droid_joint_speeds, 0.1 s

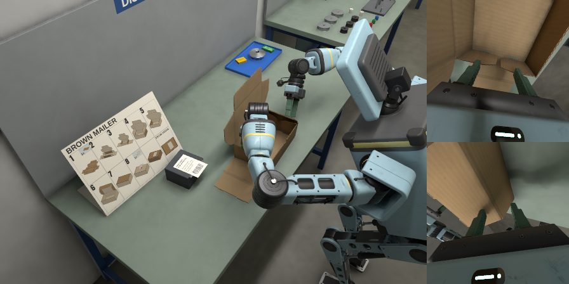R joints 130 34 -92 95 129 -68 55, 495 -37 102, -25 60 -76, -10 -80 -59, 54. L joints 130 48 -84 104 95 -98 -29, 519 240 92, 3 0 -100, -100 -8 -3, 73. Torso joints 304. Base. Camera 82 1071 1102, 42 -55 -72, -81 -59 -2

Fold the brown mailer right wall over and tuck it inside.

[0.07, -0.29, -0.06, -0.17, -0.06, -0.10, 0.16, 0.54, 0.00, 0.01, 0.00, 0.00, 0.00, 0.00, -0.01, 0.32, 0.000, 0.000, 0.000, 0.00]
